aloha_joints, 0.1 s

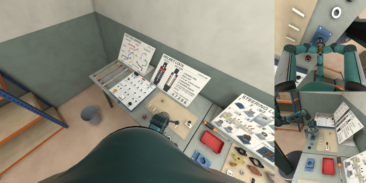R joints 31 -12 125 -9 -75 -167, 320 -161 84, 0 0 -100, -72 70 0, 18, tips 0 -17 135, 15 9 135, -15 9 136. Torso joints 749. Base. Camera 102 -2 833, 57 -1 -82, -2 -100 0
[0.534, -0.201, 2.183, -0.155, -1.303, -2.917, 0.12, 0.000, -0.017, 0.135, 0.015, 0.009, 0.135, -0.015, 0.009, 0.136, 0.749, 0.000, 0.000, 0.000]

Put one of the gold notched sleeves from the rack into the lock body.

[0.539, -0.211, 2.140, -0.143, -1.248, -2.931, 0.02, 0.000, -0.015, 0.134, 0.011, 0.005, 0.132, -0.010, 0.005, 0.132, 0.749, 0.000, 0.000, 0.000]
